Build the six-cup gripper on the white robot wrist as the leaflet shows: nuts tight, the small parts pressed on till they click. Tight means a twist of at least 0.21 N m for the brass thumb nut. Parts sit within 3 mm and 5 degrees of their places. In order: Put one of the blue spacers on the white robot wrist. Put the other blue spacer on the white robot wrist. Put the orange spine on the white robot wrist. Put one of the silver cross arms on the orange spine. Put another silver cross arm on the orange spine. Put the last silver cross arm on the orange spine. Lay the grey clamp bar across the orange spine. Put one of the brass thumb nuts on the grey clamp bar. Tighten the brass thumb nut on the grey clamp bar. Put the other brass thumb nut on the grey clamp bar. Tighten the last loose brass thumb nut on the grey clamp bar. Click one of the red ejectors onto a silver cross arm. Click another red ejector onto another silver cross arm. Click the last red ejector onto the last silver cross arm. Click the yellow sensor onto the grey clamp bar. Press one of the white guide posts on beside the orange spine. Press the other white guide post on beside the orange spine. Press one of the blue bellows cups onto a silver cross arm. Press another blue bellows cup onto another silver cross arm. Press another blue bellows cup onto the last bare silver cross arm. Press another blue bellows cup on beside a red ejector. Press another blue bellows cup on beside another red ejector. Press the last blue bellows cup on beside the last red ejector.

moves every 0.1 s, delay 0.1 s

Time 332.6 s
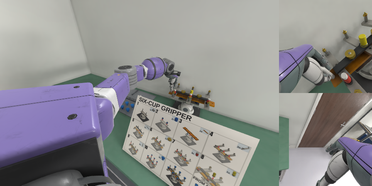C532 R616511163500600500596500529096t515488623i521606624m504606625r487607622e547507116 L564586410503600504432505426009t515465624i524441625m506442625r490457556e487540345 E563532

Lt500509500i500491500m500491500r500501505
Lt500507501i500494501r500501505
Lr500501506
L500499500r500501505
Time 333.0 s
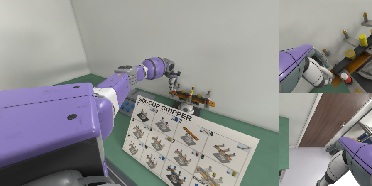C532 R616511163500600500596500529096t515488623i521606624m504606625r487607622e548507116 L564586410503600504432505426025t515472624i524432625m506433625r490458560e487540345 E563532

L500489500t500501500r500501504
L500478500
L500468500
L498465500
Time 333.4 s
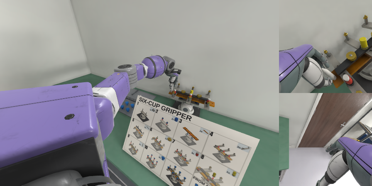C532 R616511163500600500596500529096t515488623i521606624m504606625r487607622e548507116 L564582410503600504432505427027t515474624i524432625m506432625r490460565e487538345 E563532

L489471500
L478481501
L469496502500501500500
L465509501500502500500
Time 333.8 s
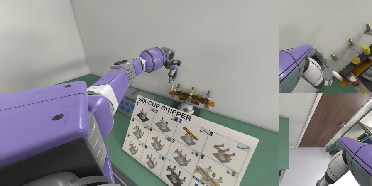C532 R616511163500600500596500529096t515488623i521606624m504606625r487607622e547507116 L560570410503600504432505426027t515474624i524432625m506432625r490460566e483535346 E563532

L459521500499502501500
L456525500499502500500
L452527502499502500500
L451527502499502500500
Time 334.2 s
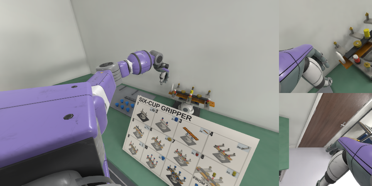C532 R616511163500600500596500529096t515488623i521606624m504606625r487607622e547507116 L543577410503600504430504428027t515474624i524432625m506432625r490460566e466537346 E563532

L452527503499502501500
L453525503499502501500
L456524503499502500500
L459523503499502500500
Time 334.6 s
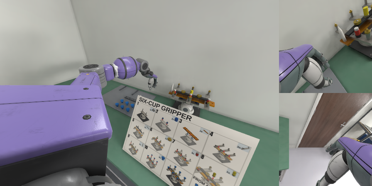C532 R616511163500600500596500529096t515488623i521606624m504606625r487607622e548507116 L523588411502600503428503430027t515474624i524432625m506432625r490460566e451538342 E563532

L463520502
L468517501500501500500
L476514500
L483510500500501500500
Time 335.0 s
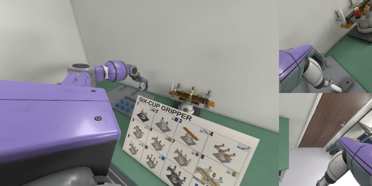C532 R616511163500600500596500529096t515488623i521606624m504606625r487607622e548507116 L508596412502600502427503432027t515474624i524432625m506432625r490460566e442536339 E563532

L491506500
hold
hold
L500500500
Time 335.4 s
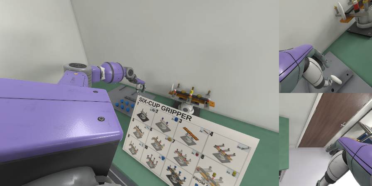C532 R616511163500600500596500529096t515488623i521606624m504606625r487607622e547507116 L503599412502600502426503433027t515474624i524432625m506432625r490460566e440536338 E563532

L500501500
L499508500
L499516500
L499523500499500500500
L500525500
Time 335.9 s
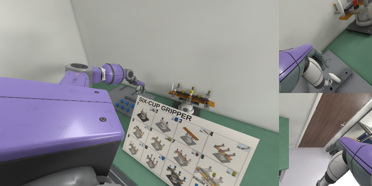C532 R616511163500600500596500529096t515488623i521606624m504606625r487607622e548507116 L503603412502600502426503433027t515474624i524432625m506432625r490460566e440536338 E563532

L501525499
L501521499
L500515500
L499511500
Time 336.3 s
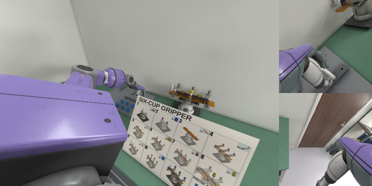C532 R616511163500600500596500529096t515488623i521606624m504606625r487607622e548507116 L503613412502600501426502433027t515474624i524432625m506432625r490460566e443538340 E563532

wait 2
L500500500
hold
Lt500498500i500503500m500502500
L501500500t500495500i500505500m500504500
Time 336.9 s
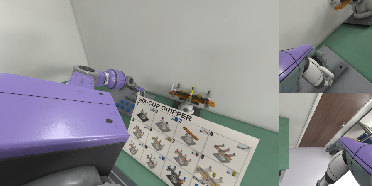C532 R616511163500600500596500529096t515488623i521606624m504606625r487607622e548507116 L503615412502600501426503433027t515474624i524432625m506432625r490460566e444539340 E563532

Li500505500
L501500501t500496500i500506500m500504500
Lt500496500i500506500m500504500
Lt500496500i500506500m500504500
